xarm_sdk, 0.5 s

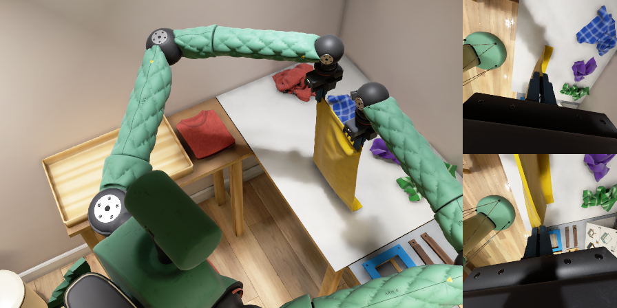R 730 -107 409, 0 0 -100, 94 -34 0, 3. L 803 89 416, 1 1 -100, 94 -34 0, 4. Base. Camera -148 -445 1620, 40 41 -82, 67 -74 -4
right.set_servo_cartesian([730.4, -107.3, 408.6, -179.9, 0.1, 69.9])
right.set_gripper_position(24)
left.set_servo_cartesian([802.8, 89.2, 416.3, 179.8, -0.4, 70.2])
left.set_gripper_position(30)
base.move(0.0, 0.0, 0.0)

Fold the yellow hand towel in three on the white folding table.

right.set_servo_cartesian([690.4, -92.5, 371.0, -179.8, 0.1, 70.0])
right.set_gripper_position(0)
left.set_servo_cartesian([763.7, 103.3, 378.5, 180.0, -0.4, 70.2])
left.set_gripper_position(46)
